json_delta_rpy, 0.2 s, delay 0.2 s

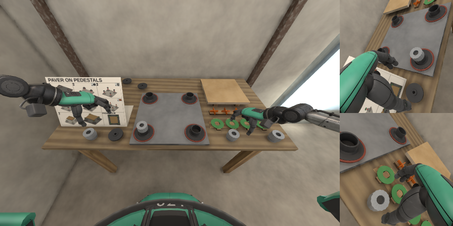R 440 -359 115, 0 0 -100, 91 42 0, 84, tips 15 -3 125, 24 96 126, 6 97 125, -10 40 66, -21 40 59. L 401 298 232, 0 0 -100, -71 70 0, 84, tips 15 2 124, 23 -96 126, 6 -96 125, -10 -40 66, -21 -39 59. Base. Head 0 45. Camera 107 0 586, 66 0 -75, 0 -100 0

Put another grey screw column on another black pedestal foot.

{"right": {"position": {"x": 0.5, "y": -1.0, "z": -26.4}}}
